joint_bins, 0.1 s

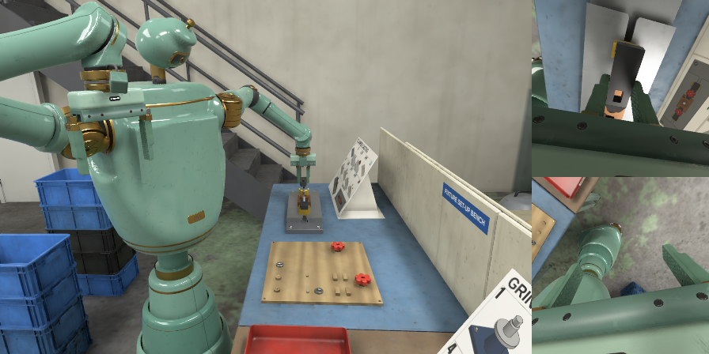R joints 142 65 -106 122 -105 129 -168, 328 -291 451, 0 0 -100, 0 -100 0, 110. L joints 80 124 -117 90 117 -60 101, 53 682 111, 0 0 -100, 82 57 0, 30. Torso joints 400. Base. Camera 925 -584 588, -63 73 -28, 76 64 -4

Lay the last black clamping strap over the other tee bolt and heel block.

128 128 128 128 128 128 128 255 129 127 126 126 128 129 127 0 128 128 128 128
